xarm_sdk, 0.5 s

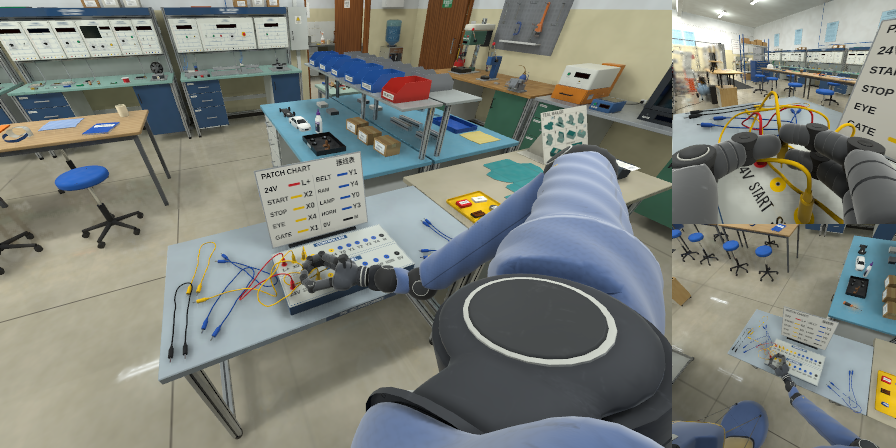R 609 -409 104, 86 49 -14, 50 -87 0, 1, tips 0 -15 160, 15 4 160, -15 12 162. Base. Head -44 38. Camera 114 -70 758, 56 -55 -62, -70 -71 0
arm.set_servo_cartesian([608.9, -408.8, 104.2, -179.7, -81.9, 29.7])
arm.set_gripper_position(3)
arm.move_thumb(0.0, -14.9, 159.9)
arm.move_index(15.2, 4.5, 159.9)
arm.move_middle(-15.2, 11.9, 161.8)
base.move(0.0, 0.0, 0.0)
head.move(-44.5, 38.1)

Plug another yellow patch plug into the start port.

arm.set_servo_cartesian([608.3, -409.0, 103.4, -179.4, -81.9, 29.1])
arm.set_gripper_position(2)
arm.move_thumb(0.0, 0.3, 149.8)
arm.move_index(15.2, -5.0, 153.3)
arm.move_middle(-15.2, -2.7, 153.5)
